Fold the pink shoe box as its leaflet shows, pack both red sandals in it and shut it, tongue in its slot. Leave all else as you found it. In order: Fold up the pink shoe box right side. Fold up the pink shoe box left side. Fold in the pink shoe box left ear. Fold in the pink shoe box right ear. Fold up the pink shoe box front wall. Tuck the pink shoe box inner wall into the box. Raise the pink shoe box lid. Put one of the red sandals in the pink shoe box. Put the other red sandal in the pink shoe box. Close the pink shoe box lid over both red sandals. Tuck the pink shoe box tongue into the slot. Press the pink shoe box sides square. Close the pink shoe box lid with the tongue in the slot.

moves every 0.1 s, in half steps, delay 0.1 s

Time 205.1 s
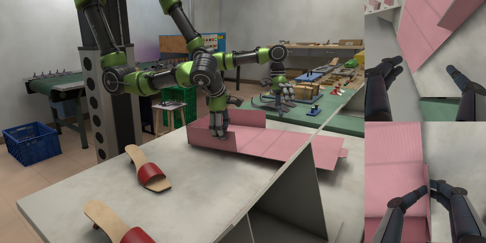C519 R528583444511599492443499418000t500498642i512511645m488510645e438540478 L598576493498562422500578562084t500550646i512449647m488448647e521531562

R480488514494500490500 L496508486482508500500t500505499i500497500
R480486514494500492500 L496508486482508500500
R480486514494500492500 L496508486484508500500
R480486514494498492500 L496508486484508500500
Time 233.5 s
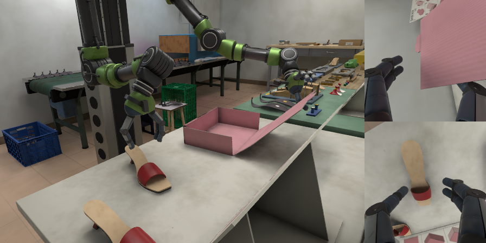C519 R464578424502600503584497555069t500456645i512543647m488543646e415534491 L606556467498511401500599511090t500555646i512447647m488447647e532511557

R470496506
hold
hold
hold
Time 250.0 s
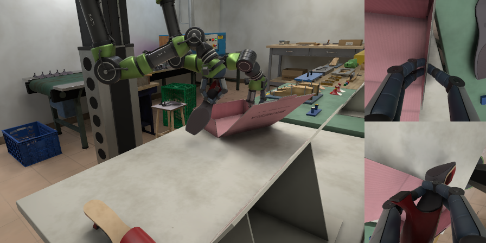C519 R523563477497599490408501539000t500493641i512502641m488513645e426533493 L581589533500600500591500542000t500507644i512494646m488494646e493532572

R494476490506502492500
R492468484508504488500
R490464482508504486500
R492464482508504486500
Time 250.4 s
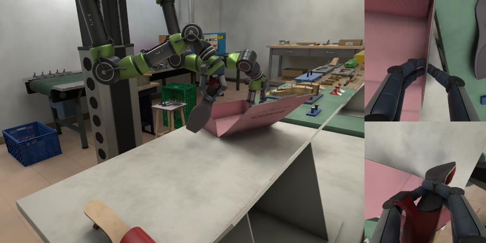C519 R523559475501600493409504540000t500493641i512502641m488513645e425533492 L581589533500600500591500542000t500507644i512494646m488494646e493532572

R494464480508504486500
R494464482508504486500
R492462480508504486500
R490464482508504486500
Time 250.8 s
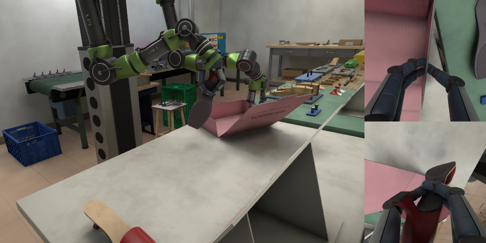C519 R522554472509600498410509543000t500493641i512502641m488513645e422533492 L581589533500600500591500542000t500507644i512494646m488494646e493532572

R490464482508504486500
R490464482510504486500
R492464482510504486500 L496498498500498498500
R492462482508504486500 L494498496500496498500
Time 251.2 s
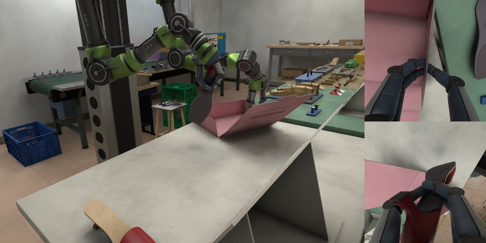C519 R521547468519598504412515546000t500493641i512502641m488513645e420533491 L581589533500600500591500542000t500507644i512494646m488494646e493532572

R494462482508504486500 L492498492500494500500
R494462482508504486500 L488498492500492500500
R494464482508504486500 L486498490500490500500
R492464482508504486500 L482498486500488498500
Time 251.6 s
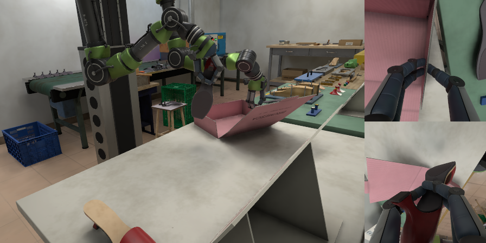C519 R521541465526596507415519548000t500493641i512502641m488513645e419533491 L580589531500600500589500545000t500507644i512494646m488494646e493532572

R490466482508502486500 L480496484500486498500
R492474488506502490500 L478496480500486500500
L478496480502484500500
L476498476500482500500
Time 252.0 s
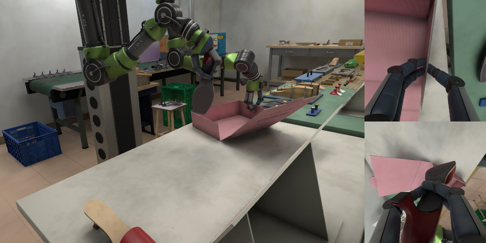C519 R520536463533594511417524551000t500493641i512502641m488513645e418534491 L576588528500600500585500553000t500507644i512494646m488494646e492532571

L474498474500482500500
L470498474500480500500
L466498474500480500500
L464500474500480500500
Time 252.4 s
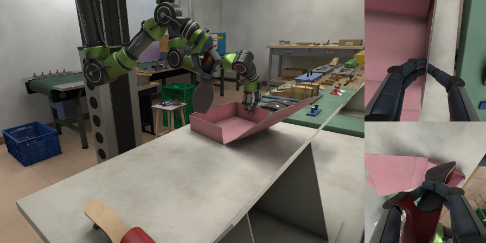C519 R520536463533594511417524551000t500493641i512502641m488513645e418534491 L572588524500600500579500561000t500507644i512494646m488494646e492531570

L462502474500480500500
L464502474500480500500
L466502476500480500500
L468500476500482500500
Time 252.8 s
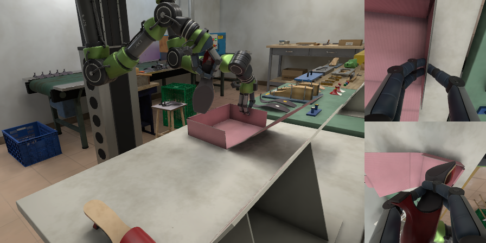C519 R520536463533594511417524551000t500493641i512502641m488513645e418534491 L566589519500600500570500571000t500507644i512494646m488494646e492531568

L468500476500484500500
L468498476500484500500
L468498478502484500500
L472498482502486500500
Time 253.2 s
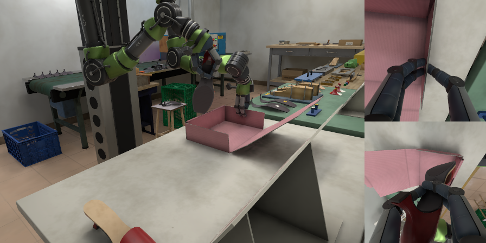C519 R520536463533594511417523551000t500493641i512502641m488513645e418534491 L561589515500600500564500577000t500507644i512494646m488494646e492531566

L476500484500488500500
L480500488500490500500
L482500490500492500500
L486500494
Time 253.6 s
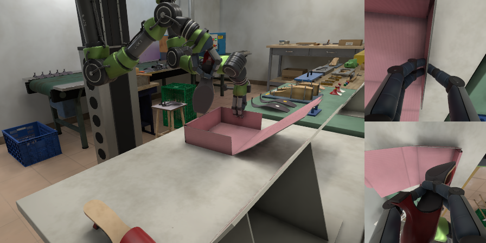C519 R520536463533594511417524551000t500493641i512502641m488513645e418534491 L557589512500600500559499581000t500507644i512494646m488494646e492531565

L490500496500496500500
hold
hold
Lt500472481m500527484
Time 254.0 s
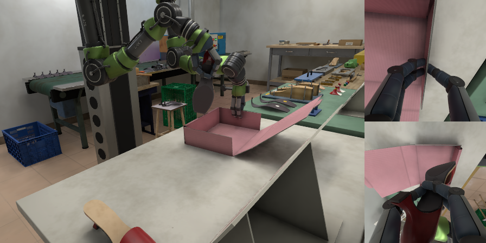C519 R520536463533594511417524551000t500493641i512502641m488513645e418534491 L556589511500600500557500582000t500507644i512494646m488494646e492531564

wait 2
Lt500485492i500512494m500514493
Lt500499500i500501500m500501500
Lt500501500i500499500m500499500
Lt500502500i500497500m500497500
Lt500503499i500496499m500497499
Lt500508500i500491500m500490500
Lt500518500i500483500m500483500
Lt500524501i500477501m500477500
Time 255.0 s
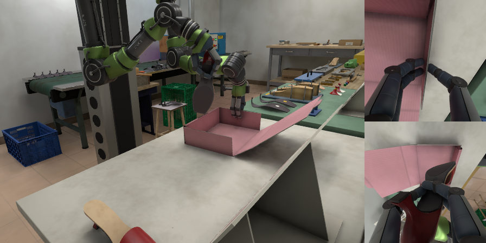C519 R520536463533594511417523551000t500493641i512502641m488513645e418534491 L556589511500600500557499582006t500512644i512489646m488489646e492531564

Lt500527501i500473501m500474500
Lt500527500i500472500m500472500
Lt500528500i500472500m500472500
Lt500519500i500480500m500479500
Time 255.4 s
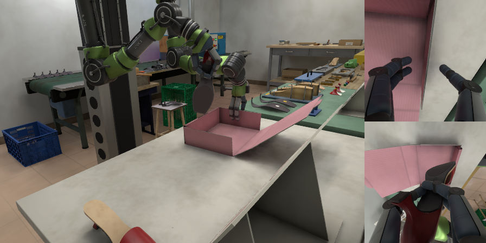C519 R520536463533594511417524551000t500493641i512502641m488513645e418534491 L556589511500600500557499582064t500542646i512460647m488461647e492531564

hold
hold
hold
hold
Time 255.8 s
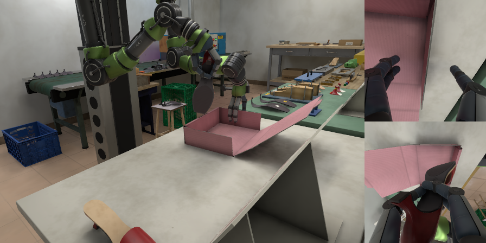C519 R520536463533594511417524551000t500493641i512502641m488513645e418534491 L556589511500600500557499582103t500561646i512441647m488440647e492531564

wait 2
L498490502
L500476504496500502500
L500464504494500504500
L500456504494500504500
L498454502492498506500
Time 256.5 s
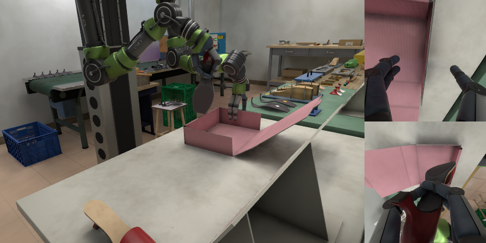C519 R520536463533594511417523551000t500493641i512502641m488513645e418534491 L556586512500600499557501582103t500561646i512441647m488440647e491531565

L498454502486496510500
L500454504480492512500
L500454506478490514500
L496464500476486514500
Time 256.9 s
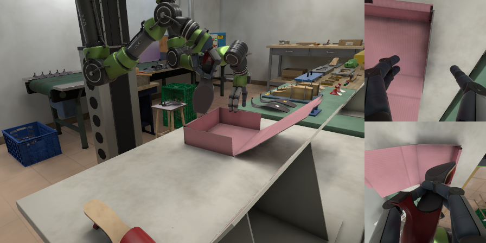C519 R520536463533594511417523551000t500493641i512502641m488513645e418534491 L556578512494599490554512583103t500561646i512441647m488440647e492531566

L484482484472482516500
L474502470470476516500
L468512464470474516500
L468514462470474516500
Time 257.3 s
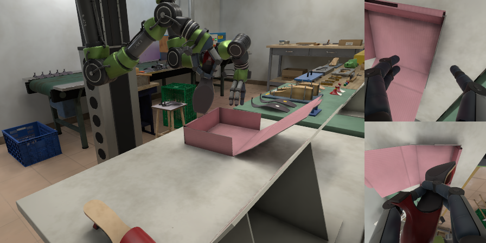C519 R520536463533594511417524551000t500493641i512502641m488513645e418534491 L554575509488596475545528585103t500561646i512441647m488440647e492531568

L468510462472474518500
L468506462472472518500
L470502464474472520500
L470500466476472520500
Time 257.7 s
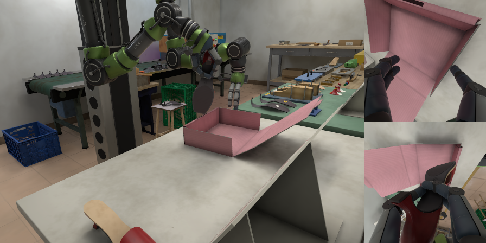C519 R520536463533594511417524551000t500493641i512502641m488513645e418534491 L548577501484588455525548584103t500561646i512441647m488440647e490532570

L472496468476472522500
L472492470478470524500
L472490472478470524500
L472488472480472526500
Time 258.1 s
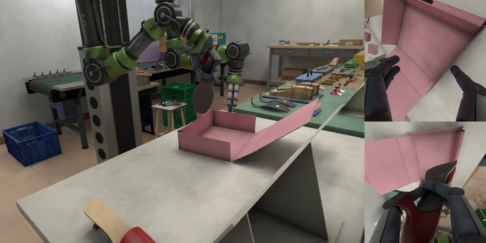C519 R520536463533594511417523551000t500493641i512502641m488513645e418534491 L544576496482580442506559580103t500561646i512441647m488440647e489532572

L470488474482472526500
L474488480486478522500
L484492490492486514500
hold
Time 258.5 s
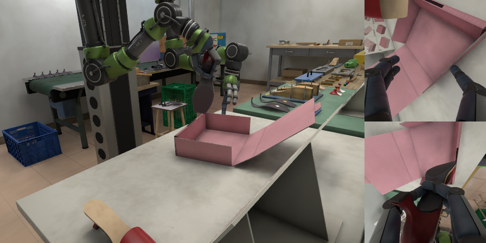C519 R520536463533594511417524551000t500493641i512502641m488513645e418534491 L539574491482571432484567573104t500561646i512441647m488440647e488533573

L498498500
hold
hold
L490494492494490508500
L480490484490482518500
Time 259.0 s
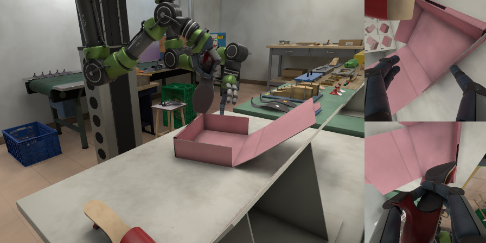C519 R520536463533594511417523551000t500493641i512502641m488513645e418534491 L539574490482569430481567571104t500561646i512441647m488440647e488533573

L474486480486474526500
L474484482486474530500
L478484484488472532500
L478484484490474532500
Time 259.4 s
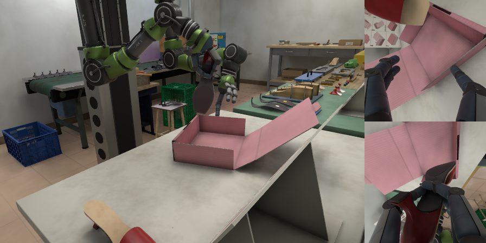C519 R520536463533594511417524551000t500493641i512502641m488513645e418534491 L535572487483562424464568564103t500561646i512441647m488440647e486533575

L478482484490474532500
L478480486490476534500
L478478488492476534500
L480478490492476536500
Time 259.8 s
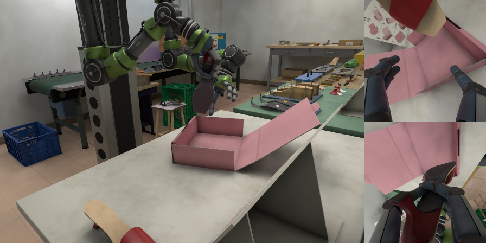C519 R520536463533594511417523551000t500493641i512502641m488513645e418534491 L532569484484554418442563552103t500561646i512441647m488440647e485533576

L480476492494478536500
L480476496494478536500
L480476496494480538500
L480476496494482538500
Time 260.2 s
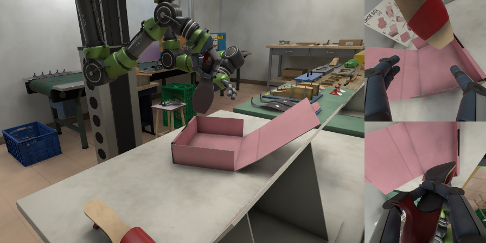C519 R520536463533594511417524551000t500493641i512502641m488513645e418534491 L529565482485548414424550541103t500561646i512441647m488440647e483533578

L480476498496482538500
L480476500498484538500
L480474502498484540500
L480472502498486540500
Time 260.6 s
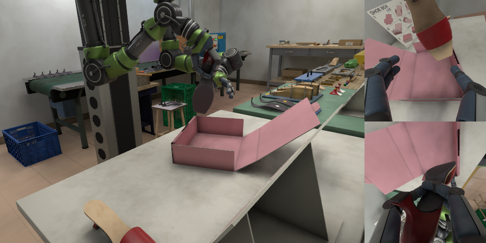C519 R520536463533594511417523551000t500493641i512502641m488513645e418534491 L525561482485543411410532531103t500561646i512441647m488440647e482533579

L482472502498486540500
L484470502498488540500
L482470504498490540500
L480472506498490542500
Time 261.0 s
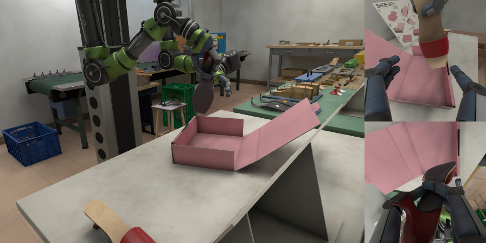C519 R520536463533594511417524551000t500493641i512502641m488513645e418534491 L523556482483538409403510522103t500561646i512441647m488440647e480534580

L478472506500492542500
L480472508500494540500
L488478506500496528500
hold
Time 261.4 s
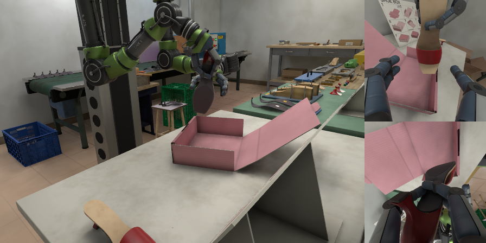C519 R520536463533594511417524551000t500493641i512502641m488513645e418534491 L519551483478533408403483517103t500561646i512441647m488440647e478534582

hold
L498498500
hold
hold
L496502494t500496500i500503500m500504500
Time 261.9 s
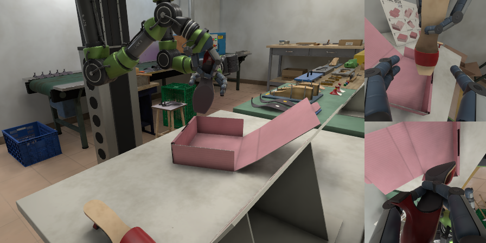C519 R520536463533594511417523551000t500493641i512502641m488513645e418534491 L519550483478532408404479516103t500561646i512441647m488440647e478534582

L492506484
L490508478t500496500i500503500
L490508474t500496500i500504500m500504500
L490508474500502500500
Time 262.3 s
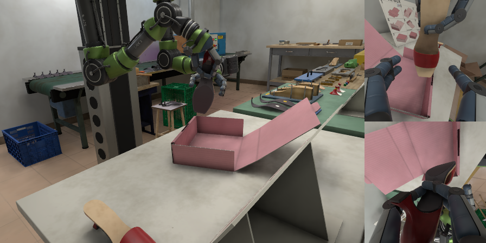C519 R520536463533594511417524551000t500493641i512502641m488513645e418534491 L518551479477532408404479516095t500557646i512444647m488444647e479534581

L490510474t500493500i500505500m500505500
L490510474t500499500i500501500m500501500
L492512474t500492500i500505500m500506500
L492510474498500500500t500502500i500499500m500499500
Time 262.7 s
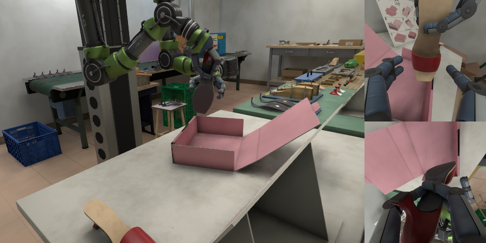C519 R520536463533594511417524551000t500493641i512502641m488513645e418534491 L516553475477532408404479517088t500553646i512447647m488448647e481534580

L492510472
L490508474
L490506476500502500500
L492504484
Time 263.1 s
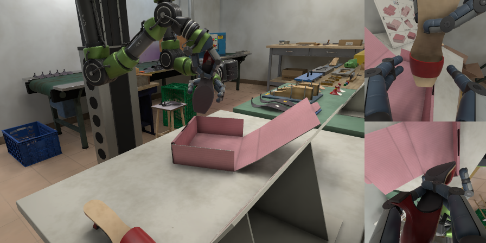C519 R520536463533594511417524551000t500493641i512502641m488513645e418534491 L515555470476531408404479518089t500554646i512447647m488447647e482533578

hold
hold
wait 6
L500496502t500496500i500504500m500504500
L500494502
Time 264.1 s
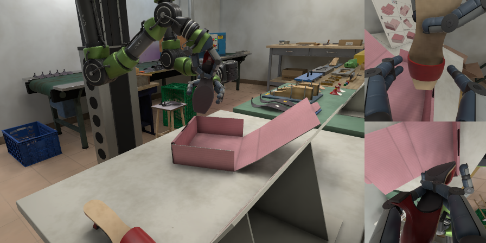C519 R520536463533594511417523551000t500493641i512502641m488513645e418534491 L515555469476531408404479518090t500554646i512447647m488447647e483533577

L500492500t500496500m500504500
L500492500t500496500i500504500m500504500
Lt500496500i500504500m500504500
Lt500496500i500504500m500504500
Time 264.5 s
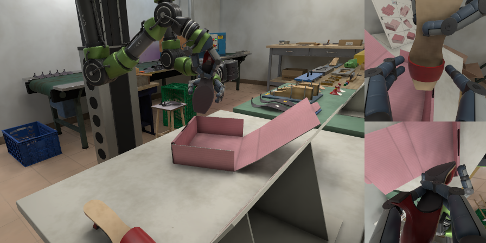C519 R520536463533594511417524551000t500493641i512502641m488513645e418534491 L515554469476531408404479518081t500550646i512451647m488451647e483533576

Lt500496500i500504500m500504500
Lt500496500i500504500m500504500
Lt500495500i500504500m500505500
Lt500495500i500504500m500505500
Lt500495500i500505500m500505500
